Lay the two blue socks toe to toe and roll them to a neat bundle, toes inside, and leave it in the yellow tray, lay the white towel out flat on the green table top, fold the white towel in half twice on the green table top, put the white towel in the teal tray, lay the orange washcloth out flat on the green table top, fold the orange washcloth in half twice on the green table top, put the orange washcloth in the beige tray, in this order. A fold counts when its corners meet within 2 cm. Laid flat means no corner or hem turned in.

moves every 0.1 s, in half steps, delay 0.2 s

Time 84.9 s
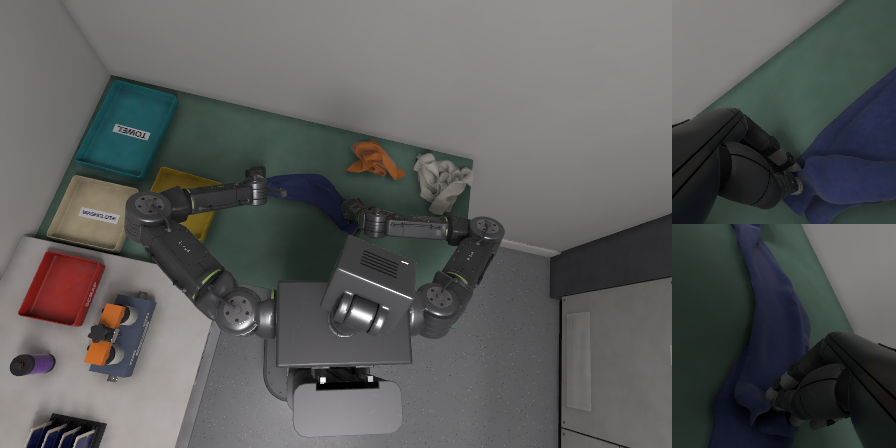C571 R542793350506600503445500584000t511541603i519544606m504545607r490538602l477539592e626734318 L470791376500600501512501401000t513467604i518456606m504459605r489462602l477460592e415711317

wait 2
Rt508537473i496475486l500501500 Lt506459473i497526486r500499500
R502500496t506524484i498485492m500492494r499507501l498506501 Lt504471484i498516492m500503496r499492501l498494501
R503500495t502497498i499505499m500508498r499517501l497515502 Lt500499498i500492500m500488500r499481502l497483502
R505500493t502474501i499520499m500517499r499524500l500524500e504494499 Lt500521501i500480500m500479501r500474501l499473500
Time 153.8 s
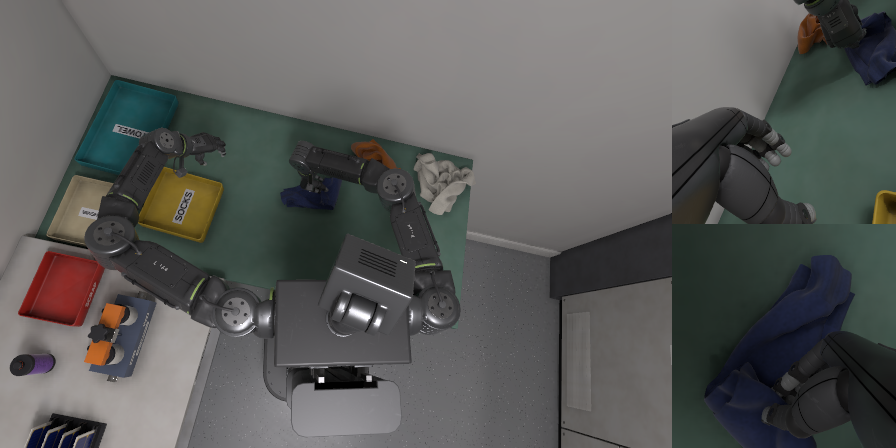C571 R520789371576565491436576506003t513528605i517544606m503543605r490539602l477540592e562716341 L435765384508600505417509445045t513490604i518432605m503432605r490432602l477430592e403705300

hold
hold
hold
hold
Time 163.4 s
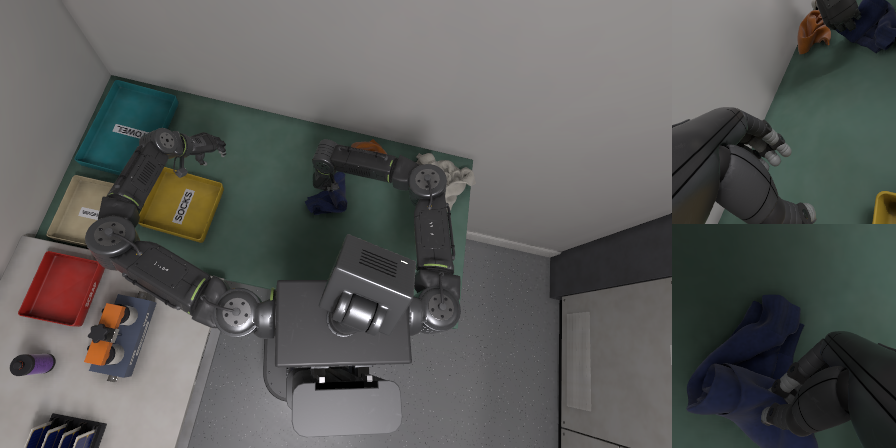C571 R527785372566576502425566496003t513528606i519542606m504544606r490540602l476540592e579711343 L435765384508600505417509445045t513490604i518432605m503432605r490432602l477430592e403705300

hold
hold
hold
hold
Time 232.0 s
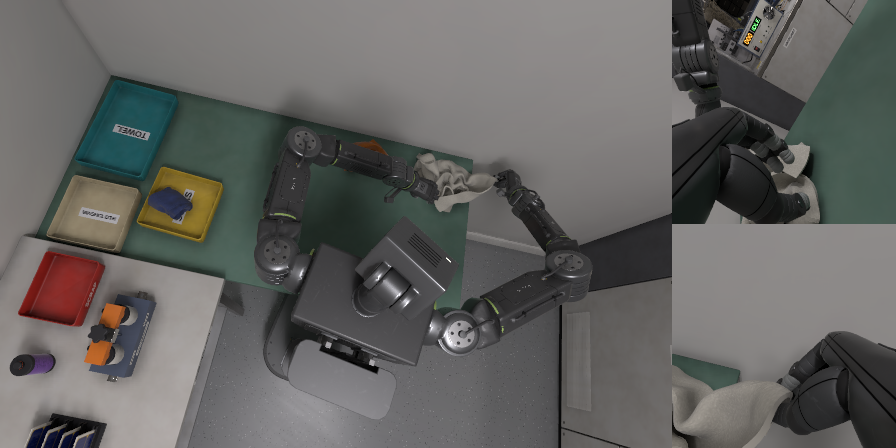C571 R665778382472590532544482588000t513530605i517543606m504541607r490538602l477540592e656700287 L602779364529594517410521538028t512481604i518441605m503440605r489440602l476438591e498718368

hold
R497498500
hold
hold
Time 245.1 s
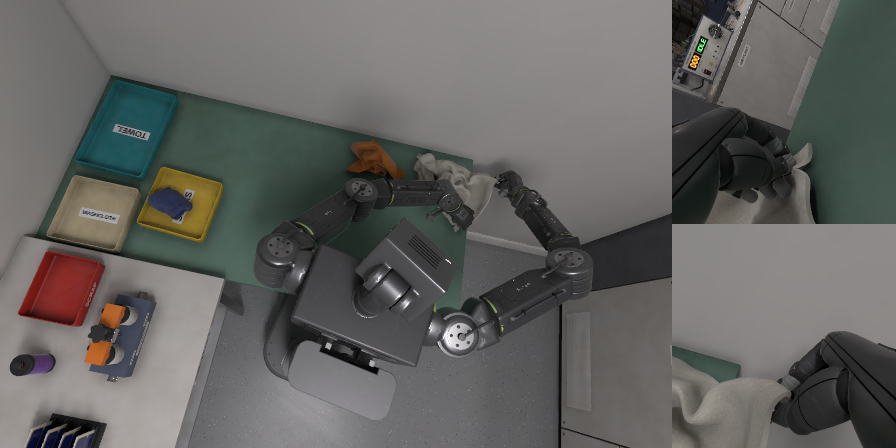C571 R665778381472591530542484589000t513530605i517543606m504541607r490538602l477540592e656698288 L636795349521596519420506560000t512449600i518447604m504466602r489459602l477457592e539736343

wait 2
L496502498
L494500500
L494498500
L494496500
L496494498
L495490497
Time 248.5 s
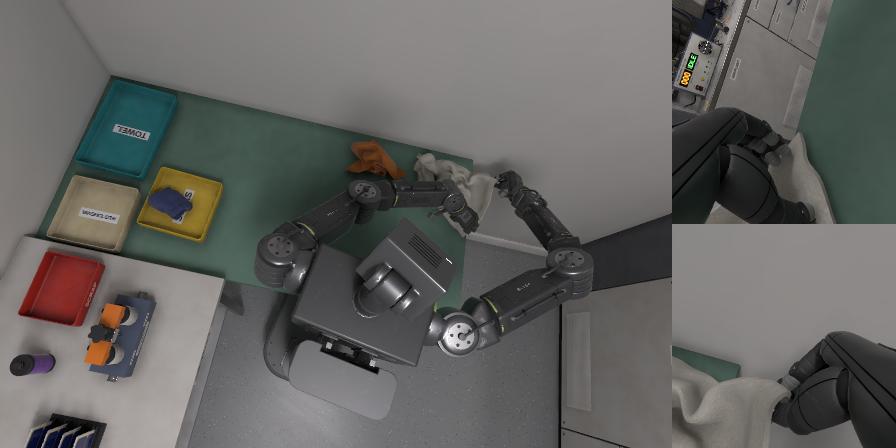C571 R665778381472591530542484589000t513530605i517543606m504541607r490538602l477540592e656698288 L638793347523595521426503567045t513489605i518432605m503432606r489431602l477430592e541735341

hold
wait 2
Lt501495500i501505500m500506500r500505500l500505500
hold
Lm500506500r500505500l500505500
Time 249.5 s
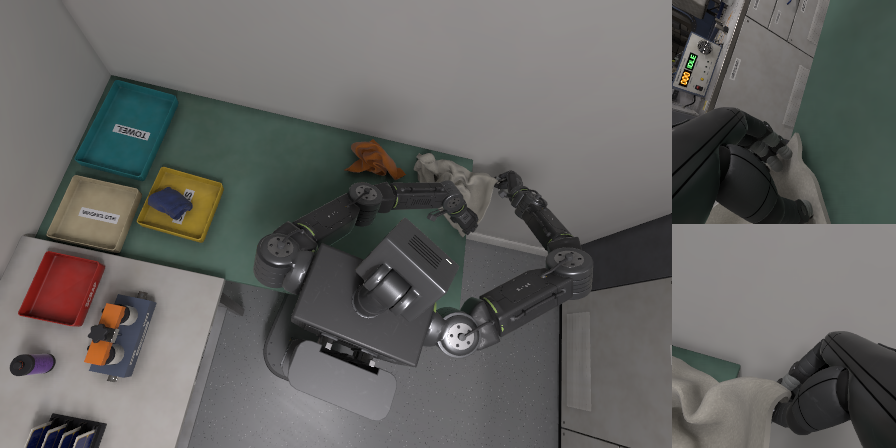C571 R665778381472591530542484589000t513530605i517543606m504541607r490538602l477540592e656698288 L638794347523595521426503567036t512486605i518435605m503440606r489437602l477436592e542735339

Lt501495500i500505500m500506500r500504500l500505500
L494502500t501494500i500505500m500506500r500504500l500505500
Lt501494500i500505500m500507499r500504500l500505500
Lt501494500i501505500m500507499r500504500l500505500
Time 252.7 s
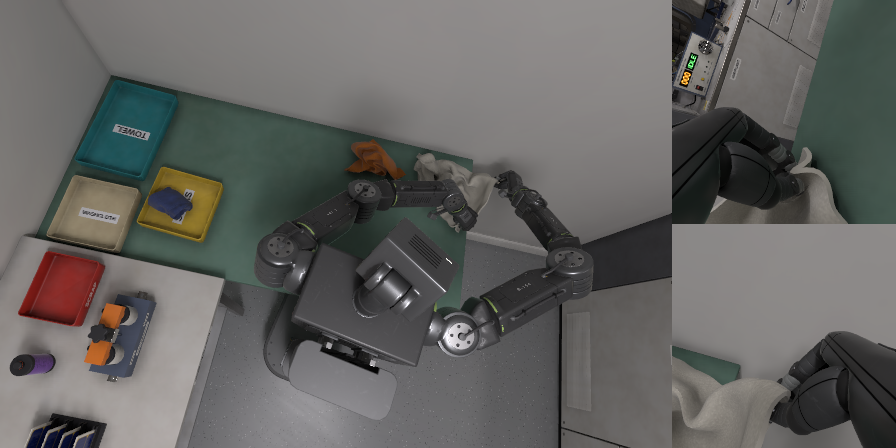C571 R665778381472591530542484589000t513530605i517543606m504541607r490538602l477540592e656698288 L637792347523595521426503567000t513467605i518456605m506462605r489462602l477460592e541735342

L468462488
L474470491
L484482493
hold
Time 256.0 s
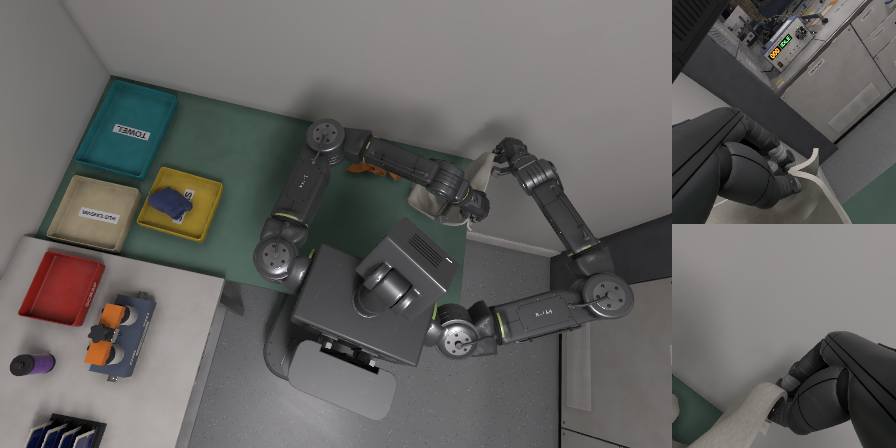C571 R636723376498597523513478597000t513530605i517543606m504541607r490538602l477540592e657681272 L612722329520598501404519519000t513466604i519455605m505465604r489462602l477460592e515700365

R492484497 L493486495
hold
hold
L496498498
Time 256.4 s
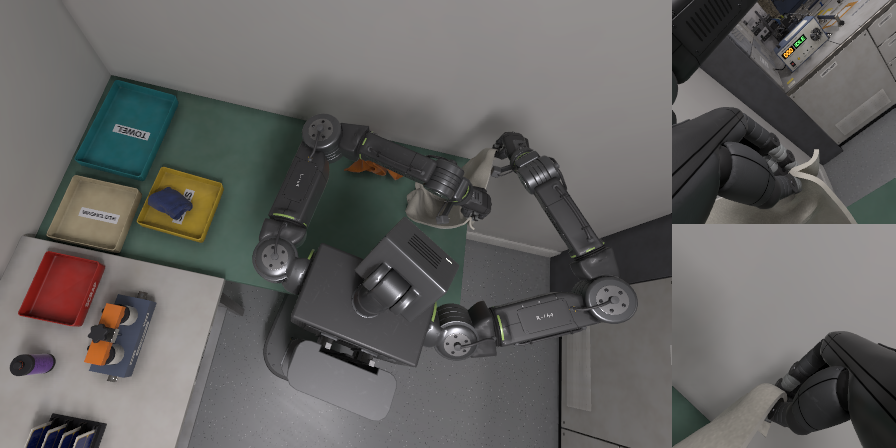C571 R632715375501597526505474596000t513530605i517543606m504541607r490538602l477540592e657679271 L610715327521598498403521512000t512466604i519455605m505465604r489462602l477460592e513697365

hold
hold
R496498498
hold
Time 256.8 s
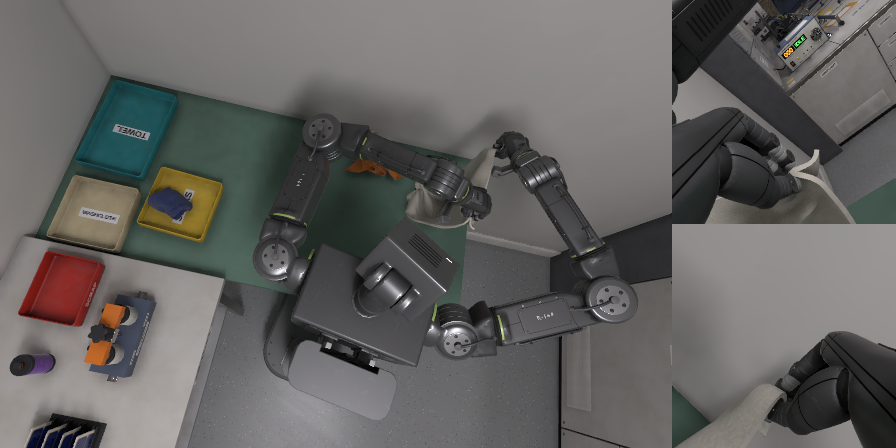C571 R632715375501597526505474596000t513530605i517543606m504541607r490538602l477540592e657679271 L610715327521598498403521512000t512466604i519455605m505465604r489462602l477460592e513696365

hold
hold
L494498500
R496492498e495490504 L494494500
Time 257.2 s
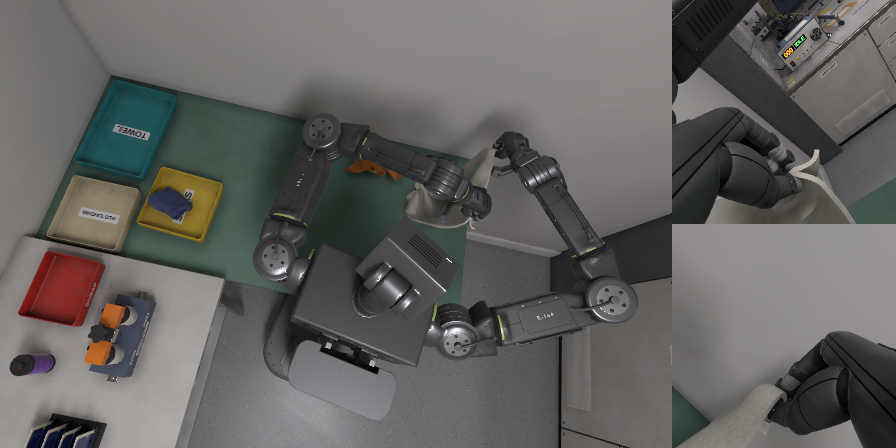C571 R632715375501597526505474596000t513530605i517543606m504541607r490538602l477540592e657679271 L610715327521598498403521512000t512466604i519455605m505465604r489462602l477460592e513696365

R496484498e495480504 L497484500e500486500
R496470498e497468503 L497470500e500472500
R497458497e498458504 L497458497e500458500
R497446497e498448504 L497446497e500448500
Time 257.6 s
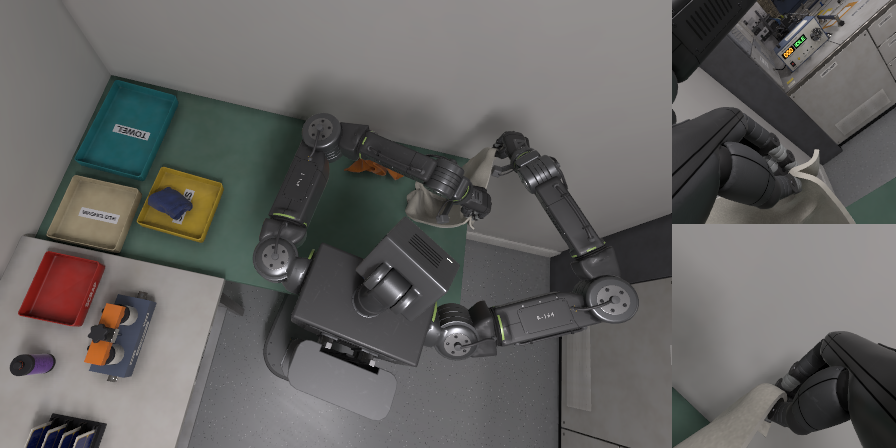C571 R632714375501597526505474596000t513530605i517543606m504541607r490538602l477540592e657678271 L609714327521598498403521512000t512466604i519455605m505465604r489462602l477460592e513696365

R497434497e498442504 L496434498e502440499
R496430498e498438504 L496430498e502438499
R497430500e498438504 L496430498e502438499
R497434500e498440504 L497436500e502440499
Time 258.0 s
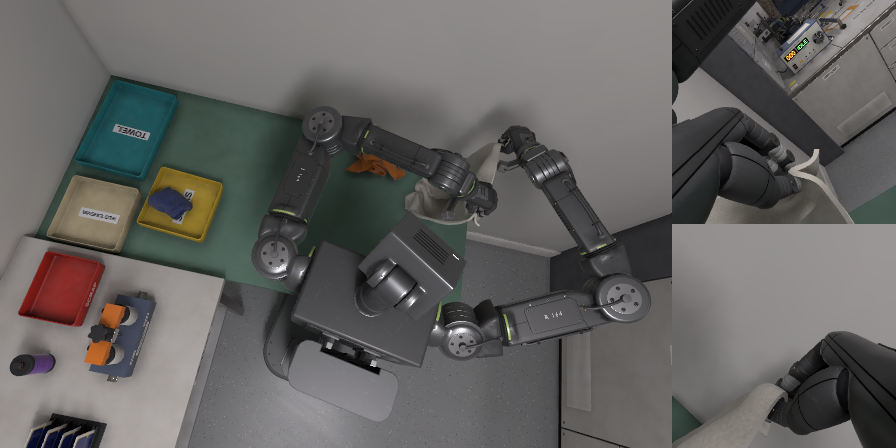C571 R632706375501597526505474596000t513530605i517543606m504541607r490538602l477540592e657670270 L609706327521598498403521512000t512466604i519455605m505465604r489462602l477460592e513688365

R497438500e498442504 L497438500e502442499
R496442498e498444504 L499442498e500446500
R496446498e500446503 L497444497e500448500
R497444497e500446503 L497444497e500448500
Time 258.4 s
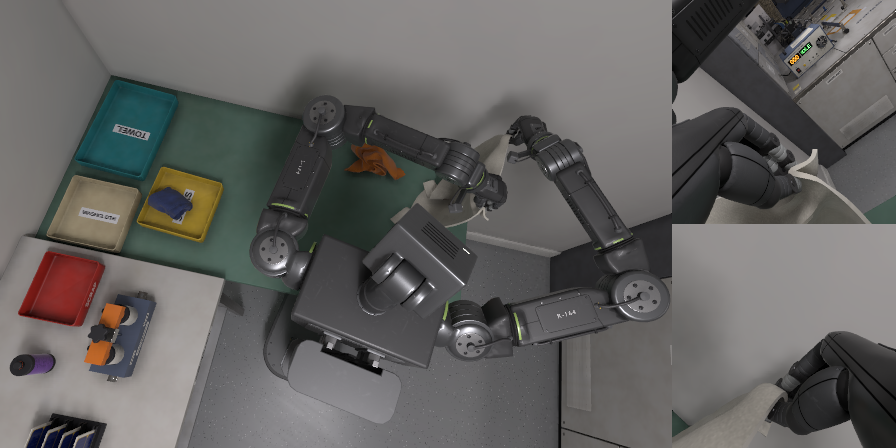C571 R632696375501597526505474596000t513530605i517543606m504541607r490538602l477540592e656660270 L609696327521598498403521512000t512466604i519455605m505465604r489462602l477460592e513678365

R497444497e501446504 L496446498e500448500
R497442497e501444504 L496444498e500446500
R496438498e500440506 L496438498e500442500
R496436498e498438504 L496438498e500440500
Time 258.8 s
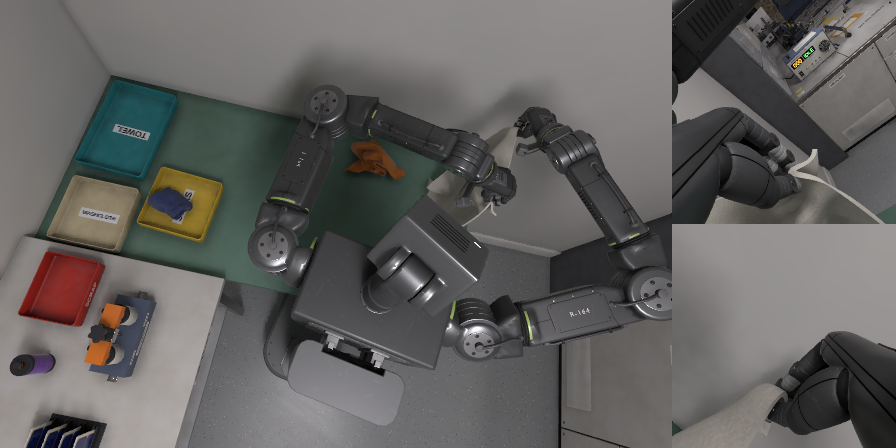C571 R632687375501597526505474596000t513530605i517543606m504541607r490538602l477540592e656652270 L610687327521598498403521512000t512466604i519455605m505465604r489462602l477460592e513669365

R496438498e498440504 L496438498e500442500
R496442498e498444504 L496442498e500444500
R496444498e500446506 L496444498e500448500
R497442500e500444506 L497444500e500446500
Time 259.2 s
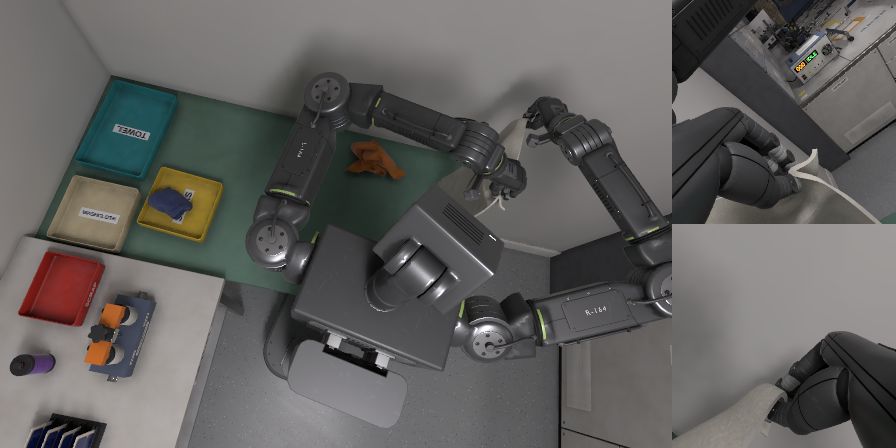C571 R632678375501597526505474596000t513530605i517543606m504541607r490538602l477540592e656642270 L609678327521598498403521512000t512466604i519455605m505465604r489462602l477460592e513660365

R499440498e498442504 L497440500e500444500
R497442497e498444504 L496442498e500446500
R496446498e498446504 L497446497e500448500
R496454498e501450504 L497454497e500454500
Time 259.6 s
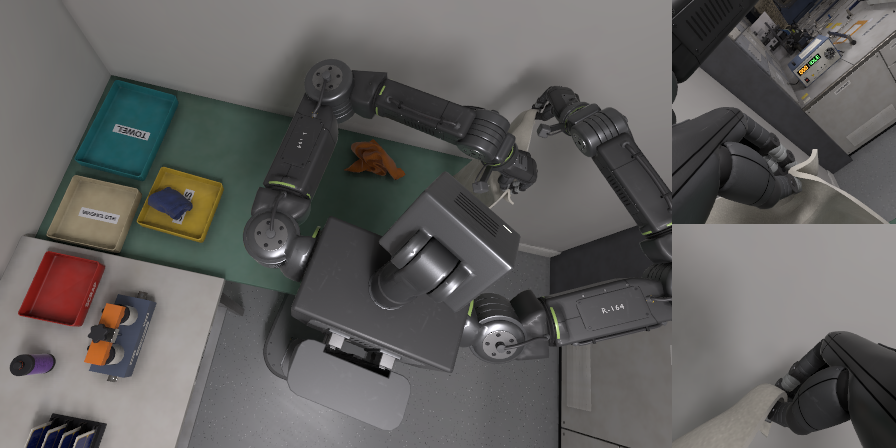C571 R632669375501597526505474596000t513530605i517543606m504541607r490538602l477540592e656633270 L610669327521598498403521512000t512466604i519455605m505465604r489462602l477460592e513651365

R496464498e501458504 L497464497e500462500
R496478498 L496478498
hold
hold
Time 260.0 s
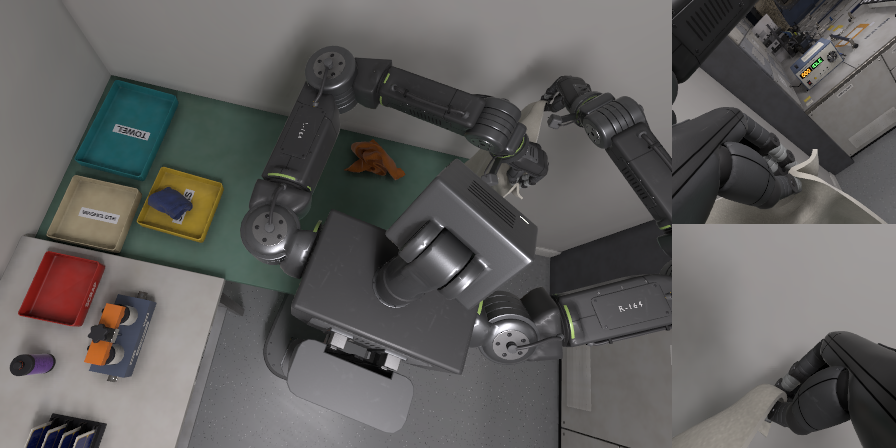C571 R632661375501597526505474596000t513530605i517543606m504541607r490538602l477540592e656625270 L610661327521598498403521512000t512466604i519455605m505465604r489462602l477460592e513643365

hold
hold
hold
hold
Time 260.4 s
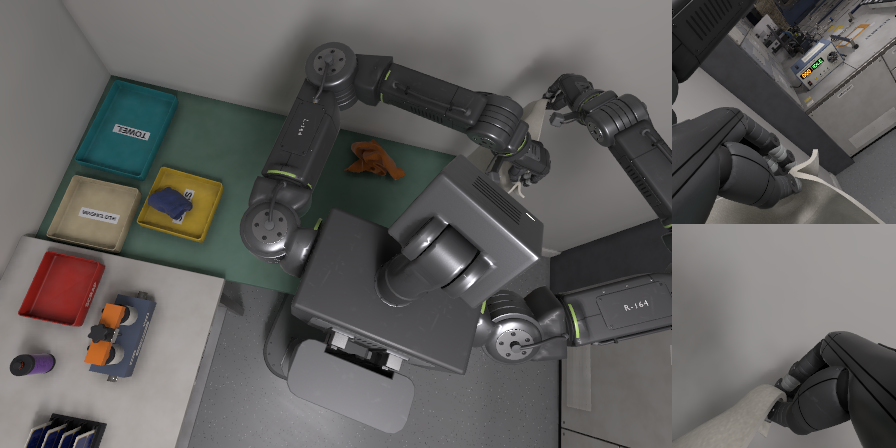C571 R632660375501597526505474596000t513530605i517543606m504541607r490538602l477540592e657624271 L610660327521598498403521512000t512466604i519455605m505465604r489462602l477460592e513642365

hold
hold
hold
hold
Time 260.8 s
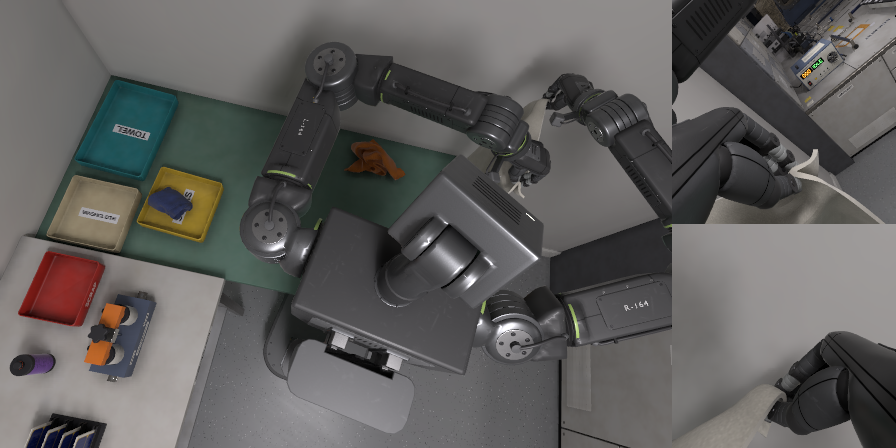C571 R632660375501597526505474596000t513530605i517543606m504541607r490538602l477540592e656624271 L609660327521598498403521512000t512466604i519455605m505465604r489462602l477460592e513641365

hold
hold
hold
hold
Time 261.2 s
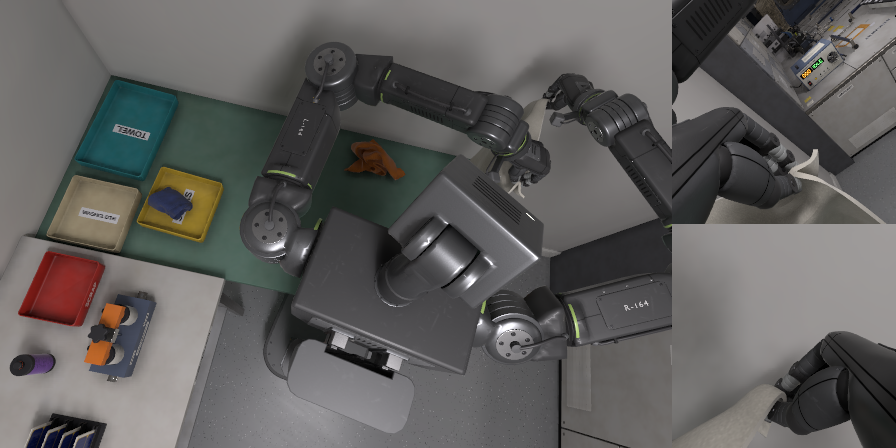C571 R632660375501597526505474596000t513530605i517543606m504541607r490538602l477540592e656624271 L610660327521598498403521512000t512466604i519455605m505465604r489462602l477460592e513641365

hold
hold
B496499507
B489497522
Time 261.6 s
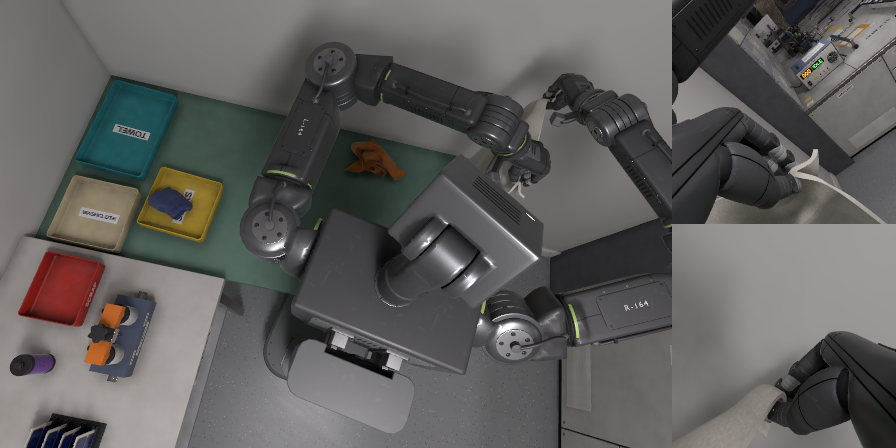C571 R632660375501597526505474596000t513530605i517543606m504541607r490538602l477540592e656624271 L610660327521598498403521512000t512466604i519455605m505465604r489462602l477460592e513641365

B480495538
B473494551
B468492560
R493494492 B465491566
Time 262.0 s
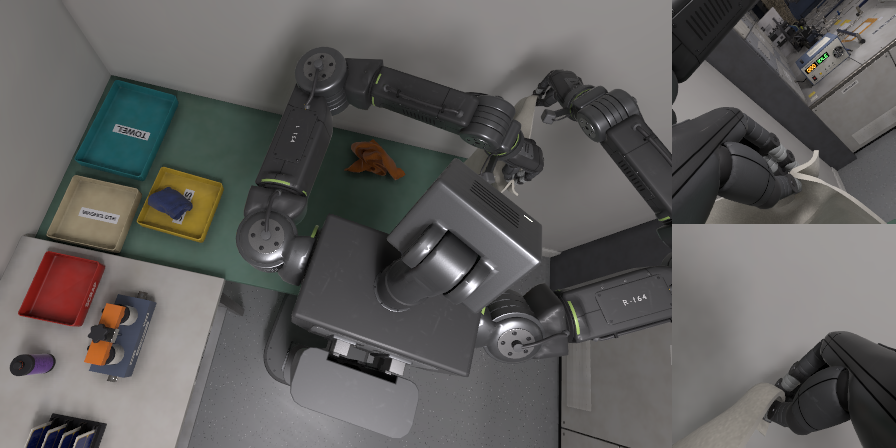C571 R625661378499597526499474597000t513530605i517543606m504541607r490538602l477540592e655624273 L605660328521598499402521506000t512466604i519455605m505465604r489462602l477460592e506641359

B464490568
B466491565
B470492558
B476494546
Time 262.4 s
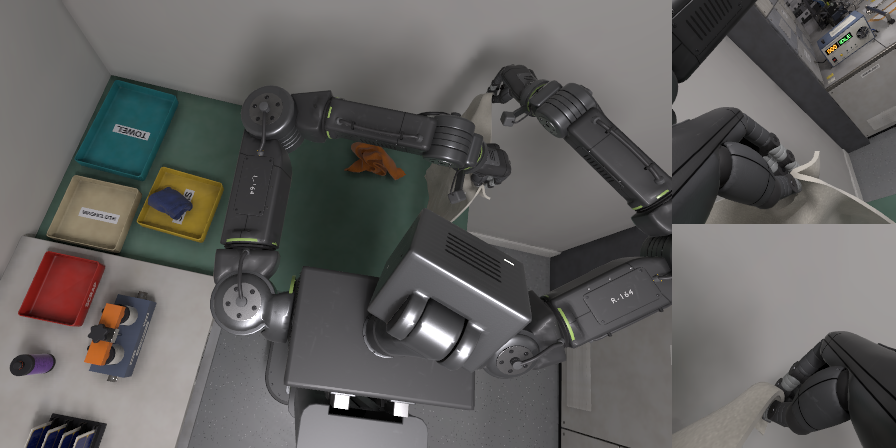C571 R597660377494597525480474595000t514530605i517543606m504541607r490538602l477540592e649624282 L588660324521598504403521487000t512466604i519455605m505465604r489462602l477460592e486641337

B483496532
B492498516
hold
hold
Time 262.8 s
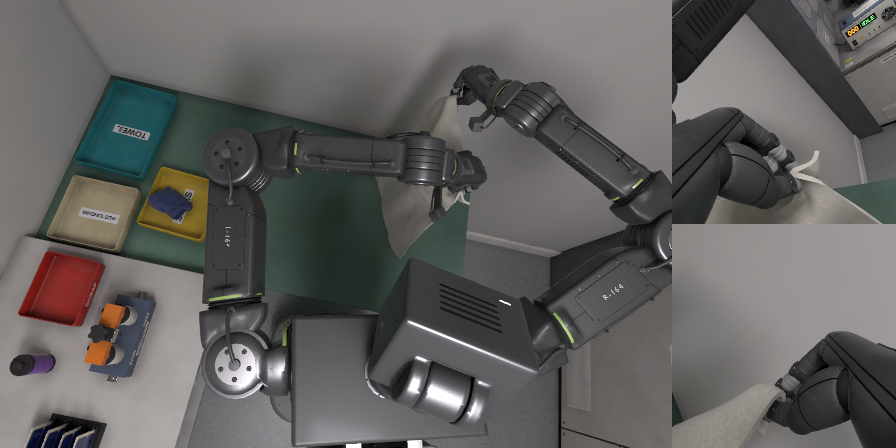C571 R579660374491597524467474591000t514530605i517543606m504541607r490538602l477540592e643624288 L577660321520598507406521473000t512466604i519455605m505465604r489462602l477460592e474642319

hold
hold
hold
hold
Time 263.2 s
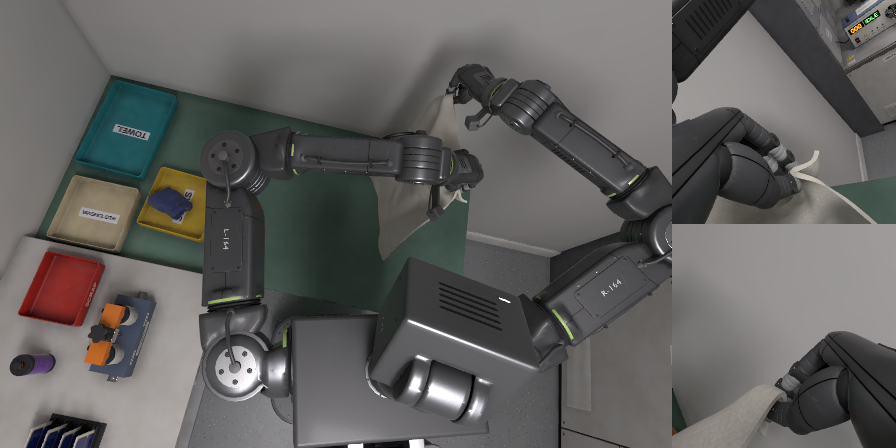C571 R578660375490597524466474591000t514530605i517543606m504541607r490538602l477540592e642624288 L577660322520598506406521472000t512466604i519455605m505465604r489462602l477460592e473642318

hold
hold
hold
hold
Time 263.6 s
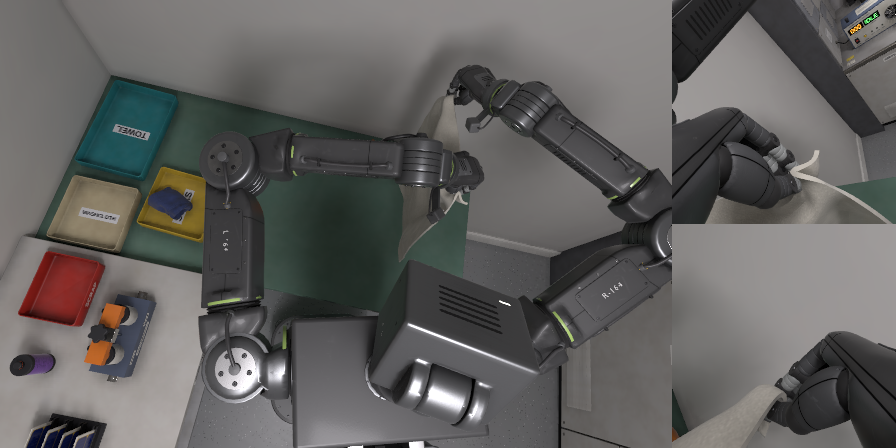C571 R578660374490597524466474590000t514530605i517543606m504541607r490538602l477540592e642624288 L577660321520598507406521473000t512466604i519455605m505465604r489462602l477460592e473641318

hold
hold
hold
hold
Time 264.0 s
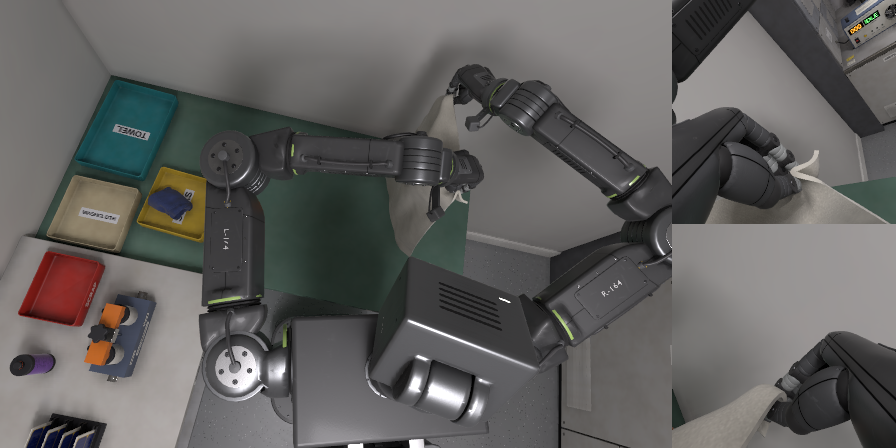C571 R578660375490597524466474591000t514530605i517543606m504541607r490538602l477540592e642624288 L577660322520598507406521473000t512466604i519455605m505465604r489462602l477460592e473641318

hold
hold
hold
hold
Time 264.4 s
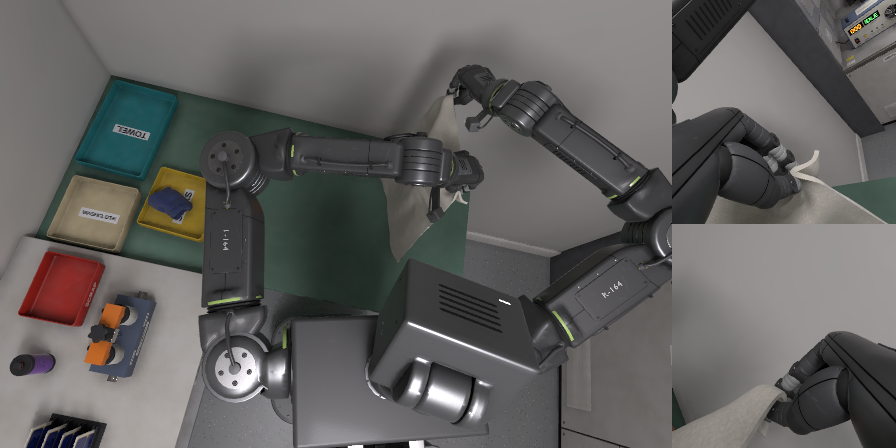C571 R578660375490597524466474591000t514530605i517543606m504541607r490538602l477540592e642624288 L577660321520598507406521473000t512466604i519455605m505465604r489462602l477460592e473641318

hold
hold
hold
hold
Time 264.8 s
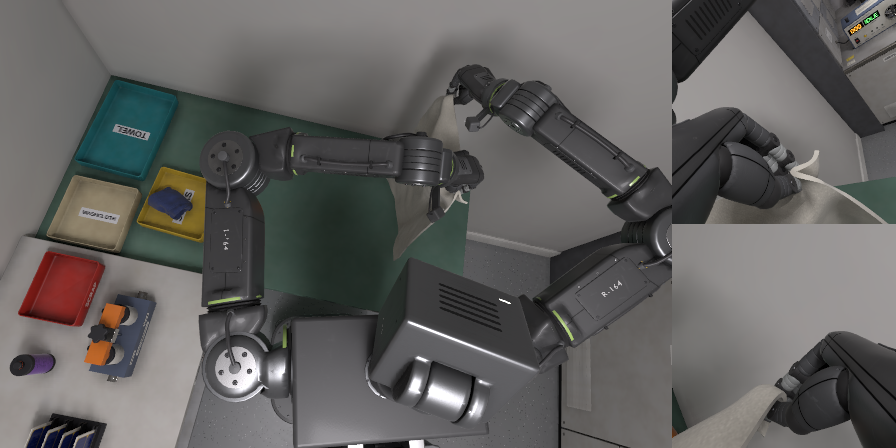C571 R578660375490597524466474591000t514530605i517543606m504541607r490538602l477540592e642624288 L577660321520598507406521473000t512466604i519455605m505465604r489462602l477460592e473641318

hold
hold
hold
hold
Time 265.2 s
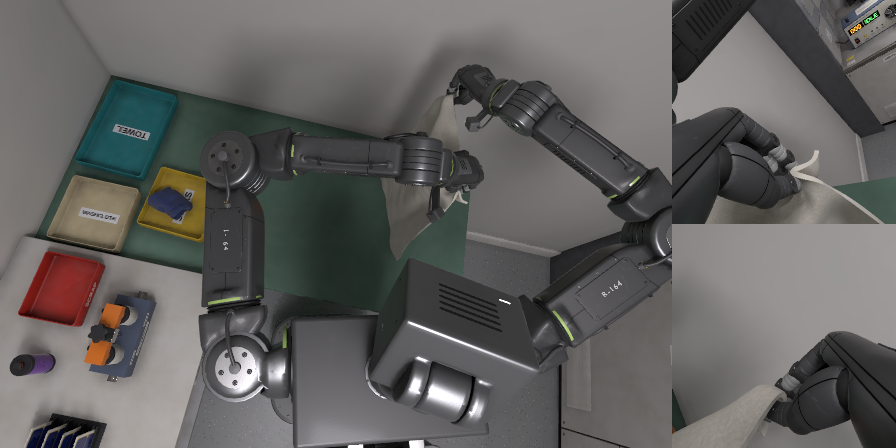C571 R578660375490597524466474591000t514530605i517543606m504541607r490538602l477540592e642624288 L577660321520598507406521473000t512466604i519455605m505465604r489462602l477460592e473641318

hold
hold
hold
hold
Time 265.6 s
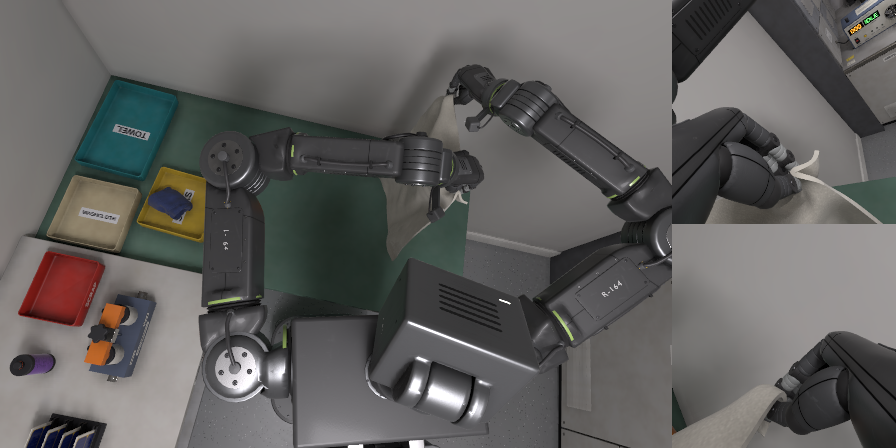C571 R578660375490597524466474591000t514530605i517543606m504541607r490538602l477540592e642624288 L577660321520598507406521473000t512466604i519455605m505465604r489462602l477460592e473641318

hold
hold
hold
hold
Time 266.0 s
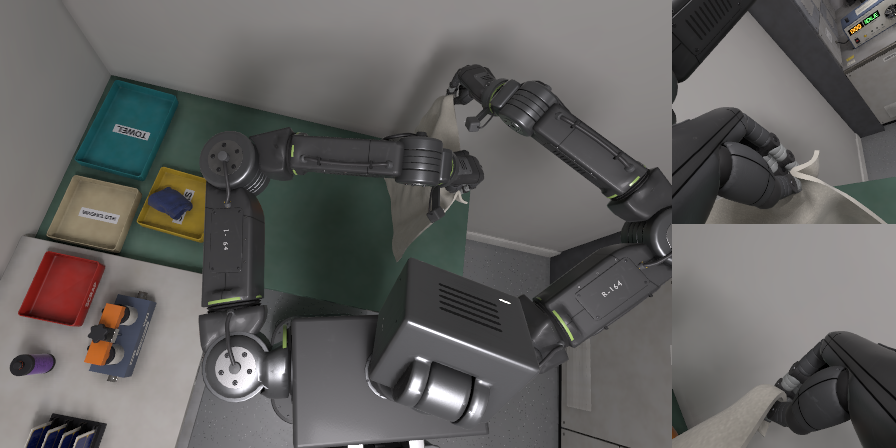C571 R578660375490597524466474591000t514530605i517543606m504541607r490538602l477540592e642624288 L577660321520598507406521473000t512466604i519455605m505465604r489462602l477460592e473641318

hold
hold
hold
hold
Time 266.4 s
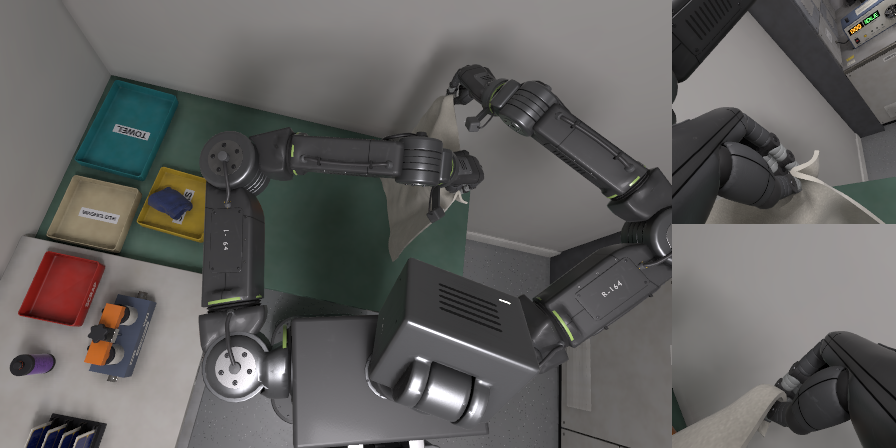C571 R578660375490597524466474591000t514530605i517543606m504541607r490538602l477540592e642624288 L577660321520598507406521473000t512466604i519455605m505465604r489462602l477460592e473641318

hold
hold
hold
hold
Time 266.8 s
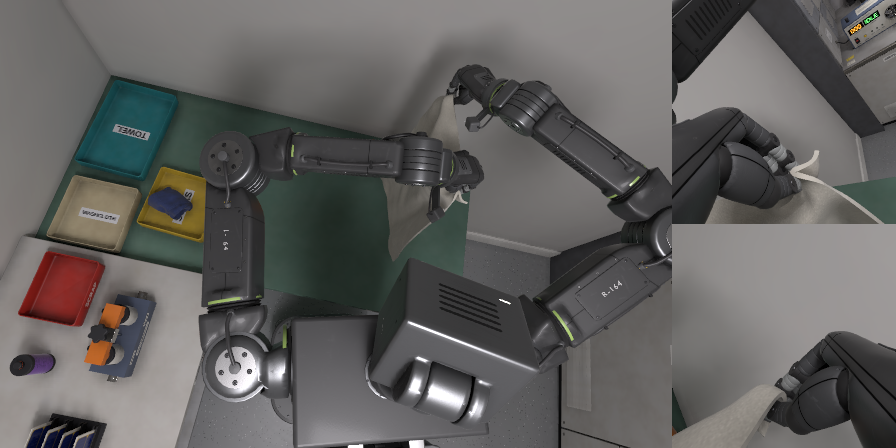C571 R578660375490597524466474591000t514530605i517543606m504541607r490538602l477540592e642624288 L577660321520598507406521473000t512466604i519455605m505465604r489462602l477460592e473641318

hold
hold
hold
hold
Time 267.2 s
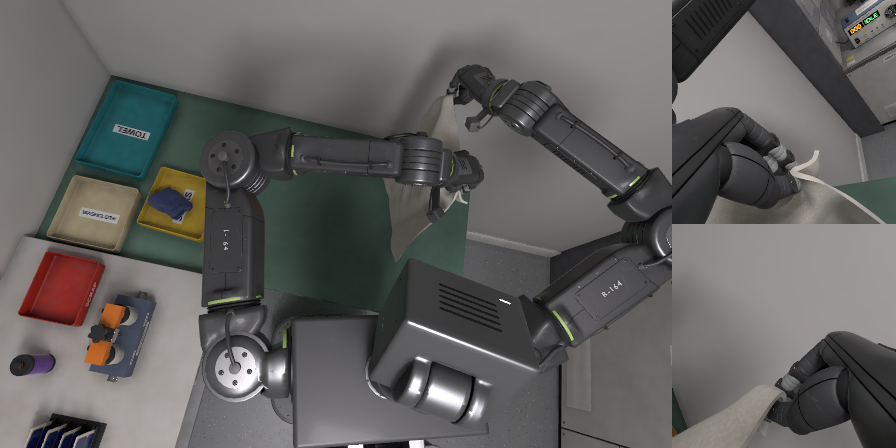C571 R578660375490597524466474591000t514530605i517543606m504541607r490538602l477540592e642624288 L577660321520598507406521473000t512466604i519455605m505465604r489462602l477460592e473641318

hold
R486498496 L483498496
R475498495502498499500 L470498496500502500500
R462498496503496500500 L456498495
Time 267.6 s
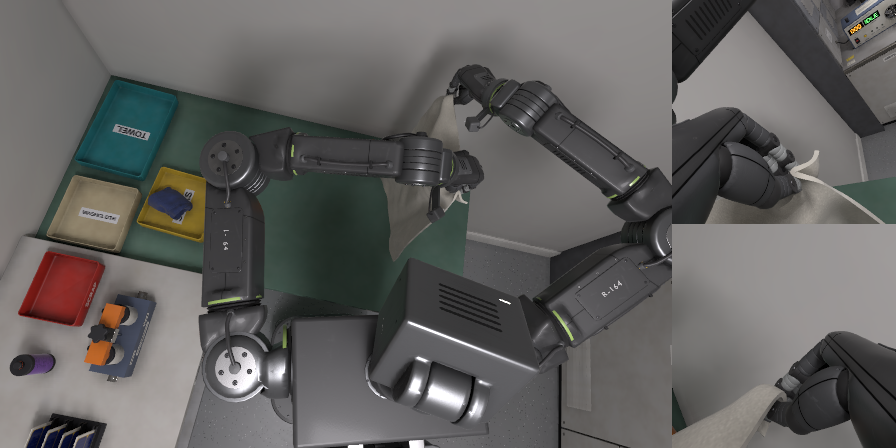C571 R578660375490597524466474591000t514530605i517543606m504541607r490538602l477540592e642624288 L577660321520598507406521473000t512466604i519455605m505465604r489462602l477460592e473641318

R452498496 L445498497499504498500
R441498496503496500500 L434498496499506498500
R431500496503494500500 L421498497
R415502496504494502500e456480538 L407500496500506500500
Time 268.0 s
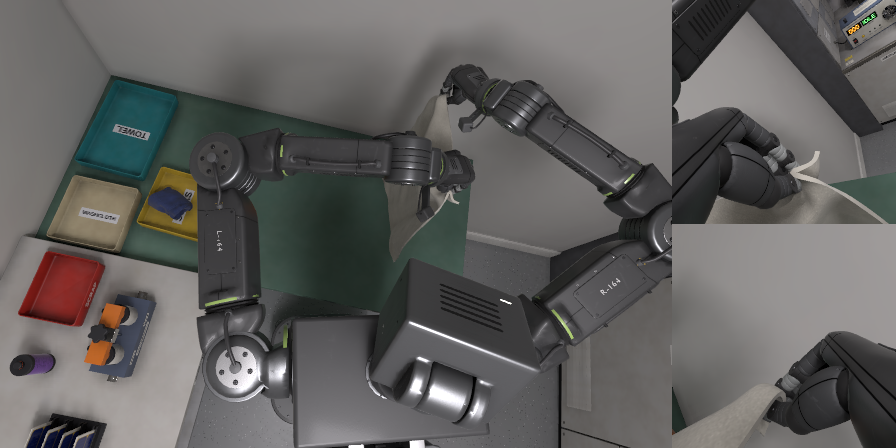C571 R574660375490596525465473590000t514530605i517543606m504541607r490538602l477540592e641623290 L571660321520598506406521473000t512466604i519455605m505465604r489462602l477460592e468643317

R402504497504492502500 L393502495500506500500
R390502497504492502500 L378502496500508500500
R380500498504492502500 L368504497498508501500
R374500498504494502500e414482553 L361504498498508501500
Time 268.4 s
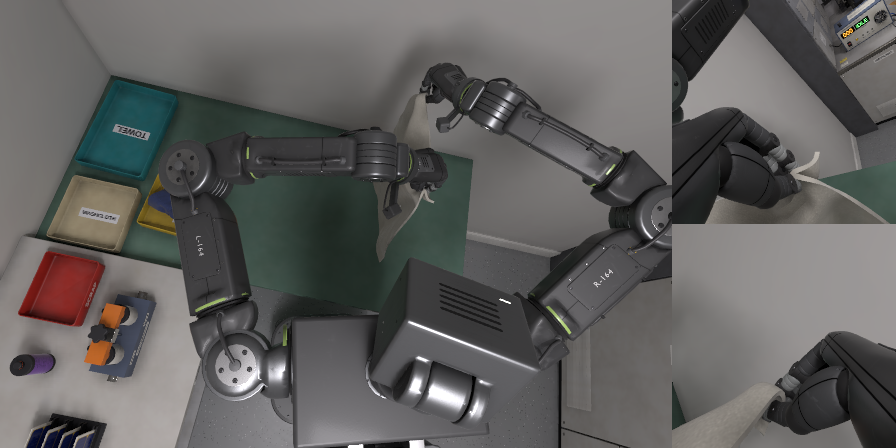C571 R562660375489596526463472588000t514530605i517543606m504541607r490538602l477540592e634620295 L558660321521598506405522476000t512466604i519455605m505465604r489462602l477460592e455646315

R370500499504494502500 L358504498e385524427
R368502497504494502500 L357502496500506503500
R370502499504494502500 L359500495500508503500
R372502499505492503500i499483492e399498545 L360502497498508501500
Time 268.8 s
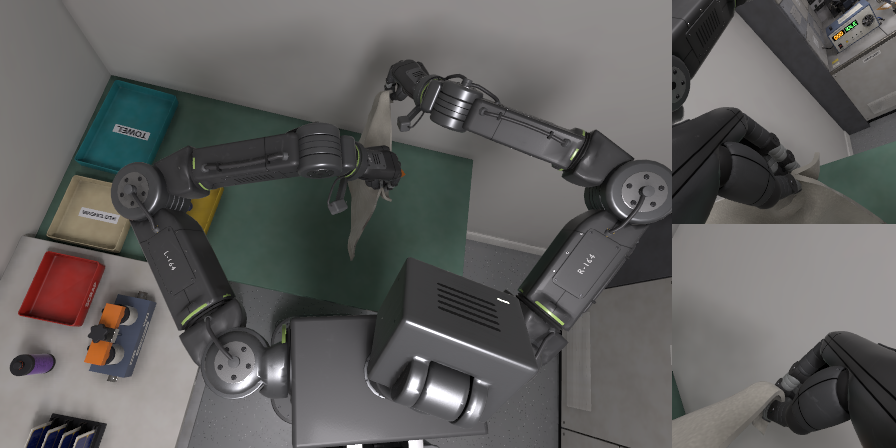C571 R543661375488595527459470586000t514530605i517543606m504541607r490538602l477540592e622617304 L537661322522597505405522480000t512466604i519455605m505465604r489462602l477460592e436651306

R377504501 L364502498498508501500
R384504503504492505500 L372504502498508501500
R391504502505492503500 L381502502
R400506504e413512522 L389504503500508503500
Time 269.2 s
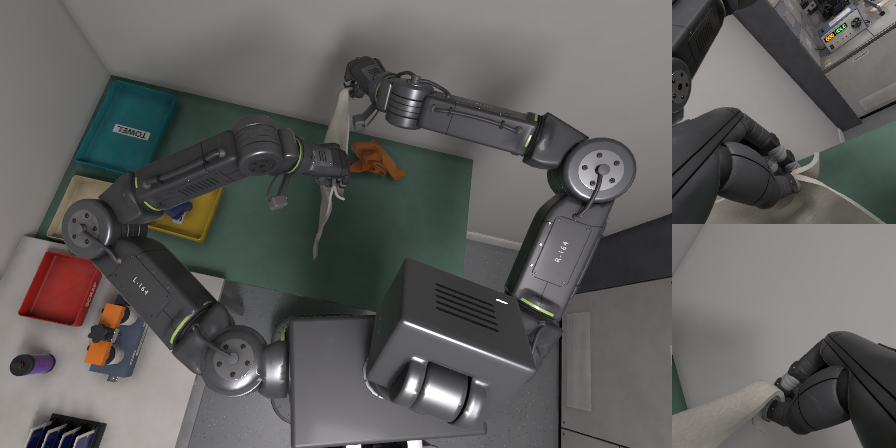C571 R522661376486595529457468584000t514530605i518543606m504541607r490538602l477540592e606616311 L514661322522598504404522484000t512466604i519455605m505465604r489462602l477460592e420654291

R410506506504492502500 L399506502500508503500
R417508505503492503500 L405506503500508503500
R422510504503492503500 L410506503498508504500
R426510503504492505500e428520509 L415508505498508504500
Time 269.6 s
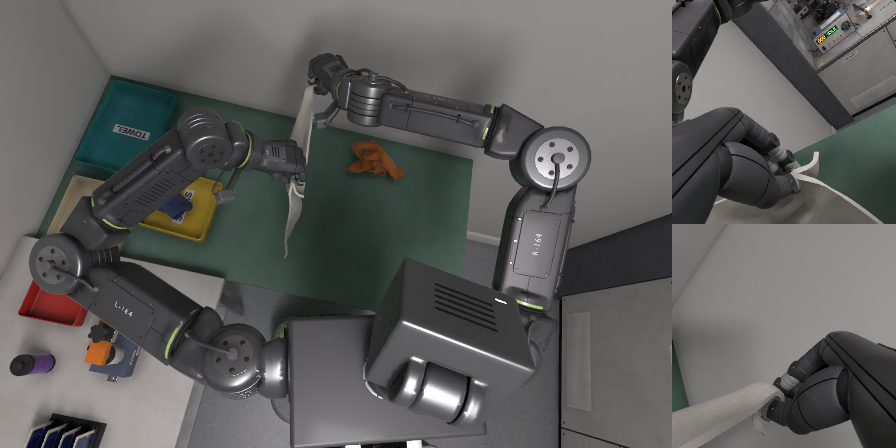C571 R504662377484594530454466582000t515530605i518543606m504541607r490538602l477540592e592617315 L496662323521598503403522487000t512466604i519455605m505465604r489462602l477460592e411656279

R426512503505492503500 L419508507500508506500e483490462
R429514503 L423510506500508506500
R434514504504494502500 L430508505
R454510502 L450506501500504503500
